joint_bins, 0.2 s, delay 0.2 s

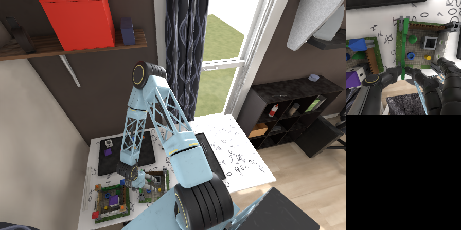R joints 18 69 34 135 64 -40 61, 417 94 141, -1 -8 -100, -55 -83 7, 1, tips 0 -14 175, 30 95 176, 0 11 178, -30 95 176. Torso joints 726. Base. Camera 4 154 1168, 55 -43 -72, -62 -79 0

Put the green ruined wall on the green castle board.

128 128 128 128 128 128 128 0 128 128 128 128 128 128 128 128 128 128 128 128 128 128 128 128
